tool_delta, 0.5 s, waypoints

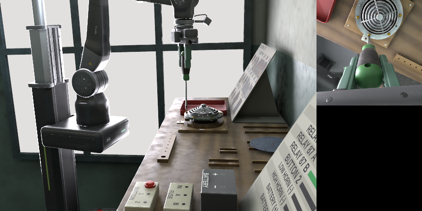R 89 148 1246, 0 100 0, 40 0 -92, 31. Base. Camera 378, -1 23 97, 100 4 0

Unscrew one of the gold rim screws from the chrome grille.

R501497500500500625490 B500500500
